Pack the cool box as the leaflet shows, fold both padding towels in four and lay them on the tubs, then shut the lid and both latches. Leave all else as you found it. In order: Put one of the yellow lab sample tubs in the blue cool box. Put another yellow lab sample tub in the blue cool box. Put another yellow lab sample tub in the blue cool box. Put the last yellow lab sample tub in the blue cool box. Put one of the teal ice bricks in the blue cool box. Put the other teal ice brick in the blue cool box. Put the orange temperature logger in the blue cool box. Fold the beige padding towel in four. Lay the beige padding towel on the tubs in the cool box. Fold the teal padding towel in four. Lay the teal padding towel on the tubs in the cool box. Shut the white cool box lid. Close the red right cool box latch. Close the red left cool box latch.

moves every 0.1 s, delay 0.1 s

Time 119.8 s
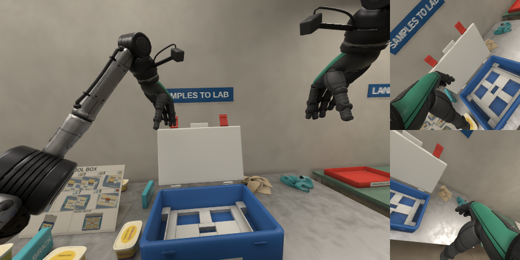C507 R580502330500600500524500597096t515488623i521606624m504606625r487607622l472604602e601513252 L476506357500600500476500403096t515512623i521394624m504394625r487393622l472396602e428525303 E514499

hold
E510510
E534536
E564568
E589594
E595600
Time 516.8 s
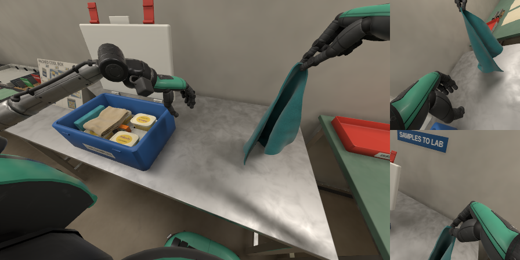C545 R564526332465586537518468593000t515539625i517552626m507545563r490543556l478542551e616551241 L488563340516598512420520444044t515483624i521424625m504424625r488423622l472421609e387543286 E520540

R495489487502500503500
R497494494
R499497498
hold
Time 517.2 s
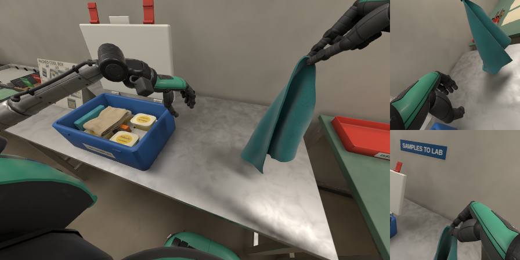C545 R562522326461583539519466592000t515539625i517552626m507545563r490543556l478542551e617551239 L488563340516598512420520444044t515483624i521424625m504424625r488423622l472421609e387543286 E520540

hold
hold
hold
hold
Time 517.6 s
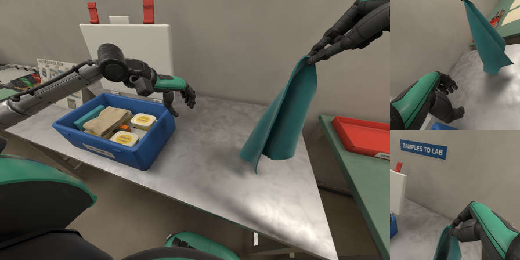C545 R562522326461583539519466592000t515539625i517552626m507545563r490543556l478542551e617550239 L488563340516598512420520444044t515483624i521424625m504424625r488423622l472421609e386543286 E520540

hold
hold
hold
hold
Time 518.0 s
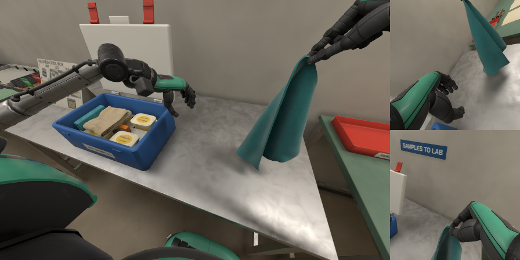C545 R562522326461583539519466592000t515539625i517552626m507545563r490543556l478542551e617550239 L488563340516598512420520444044t515483624i521424625m504424625r488423622l472421609e387543286 E520540

hold
hold
hold
hold
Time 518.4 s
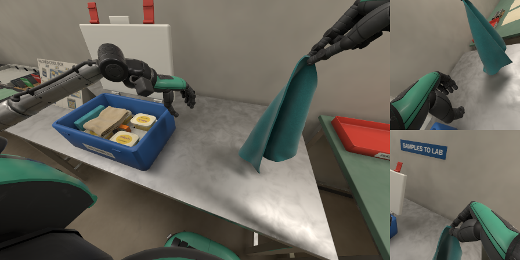C545 R562522326461583539519466592000t515539625i517552626m507545563r490543556l478542551e617550239 L488563340516598512420520444044t515483624i521424625m504424625r488423622l472421609e387543286 E520540

hold
hold
hold
hold
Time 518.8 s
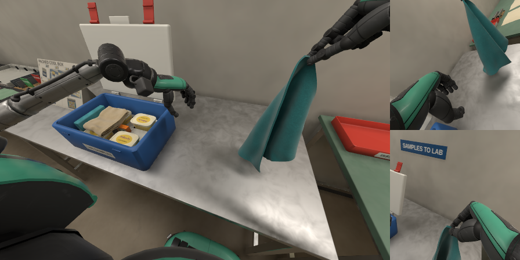C545 R562522326461583539519466592000t515539625i517552626m507545563r490543556l478542551e617550239 L488563340516598512420520444044t515483624i521424625m504424625r488423622l472421609e387543286 E520540

hold
hold
hold
hold
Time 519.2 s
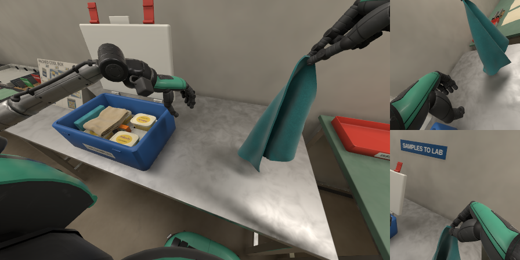C545 R562522326461583539519466592000t515539625i517552626m507545563r490543556l478542551e617550239 L488563340516598512420520444044t515483624i521424625m504424625r488423622l472421609e387543286 E520540

hold
hold
hold
hold
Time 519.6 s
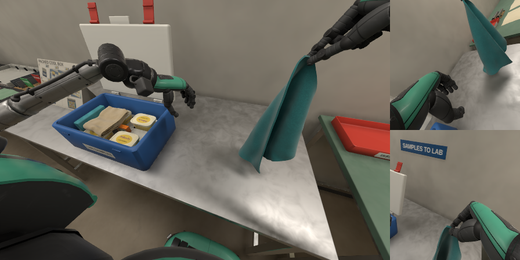C545 R562522326461583539519466592000t515539625i517552626m507545563r490543556l478542551e617550239 L488563340516598512420520444044t515483624i521424625m504424625r488423622l472421609e387543286 E520540

hold
hold
hold
hold
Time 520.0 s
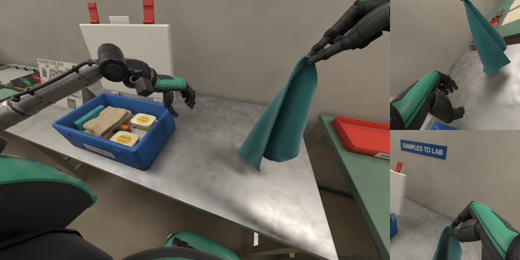C545 R562522326461583539519466592000t515539625i517552626m507545563r490543556l478542551e617550239 L488563340516598512420520444044t515483624i521424625m504424625r488423622l472421609e387543286 E520540

hold
hold
hold
hold
